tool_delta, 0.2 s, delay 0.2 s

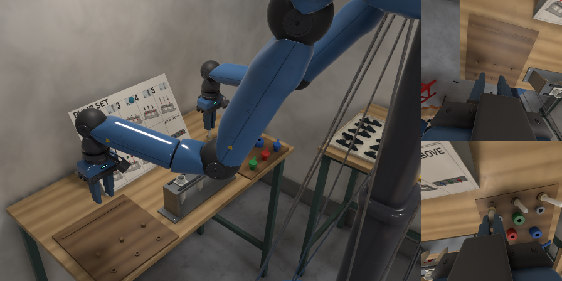R 15 803 1313, 0 100 0, 65 0 76, 11. L -271 727 823, 0 100 0, 66 0 76, 30. Base. Camera 1710, 1 55 83, 100 -2 0

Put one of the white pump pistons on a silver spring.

R498495432500500500497 L500500500500500500500 B500500500
